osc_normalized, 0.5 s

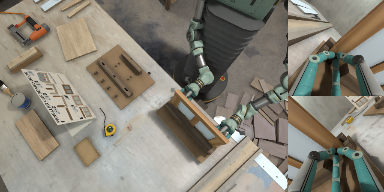R 602 6 87, 97 -24 -7, -13 -22 -97, 7, tips 0 -11 146, 11 6 146, -10 6 146. L 678 291 88, 97 -25 -6, 0 -25 97, 7, tips 0 11 146, 11 -6 146, -10 -5 146. Base. Camera 983 67 1157, -25 -23 -94, -58 81 -4

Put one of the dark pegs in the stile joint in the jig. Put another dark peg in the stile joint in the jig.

[0.013, 0.000, 0.000, 0.000, 0.000, 0.000, 1.00, 0.000, 0.000, -0.007, 0.000, 0.000, 0.000, 0.000, 0.000, 0.000, 0.002, 0.000, -0.002, 0.000, 0.000, 0.000, 1.00, 0.000, 0.000, 0.000, 0.000, 0.000, 0.000, 0.000, 0.000, 0.000, 0.000, 0.000, 0.000]
